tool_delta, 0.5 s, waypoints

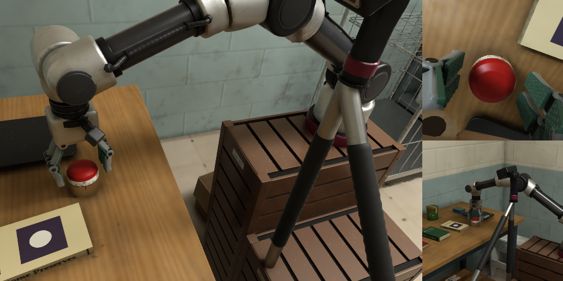R -213 509 477, 0 100 -3, -85 -2 -53, 81. Camera 572, 7 65 76, 99 -11 0

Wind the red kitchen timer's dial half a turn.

R500501506502497482497
